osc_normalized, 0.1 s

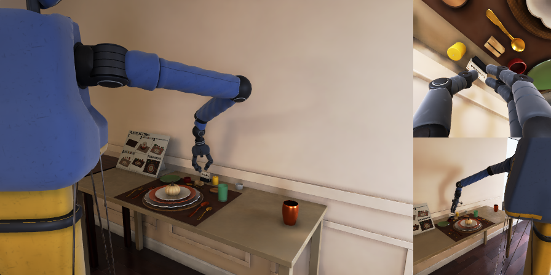R 784 -573 103, 28 -9 -95, 2 100 -9, 15, tips 0 -19 176, 15 17 178, -15 18 178. Base. Camera -981 -546 676, 98 -3 -21, -3 -100 0

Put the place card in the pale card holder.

[0.020, -0.009, 0.003, -0.022, 0.042, 0.110, 0.82, 0.000, 0.000, 0.000, 0.000, 0.000, 0.000, 0.000, 0.000, 0.000, 0.000, 0.000, 0.000]
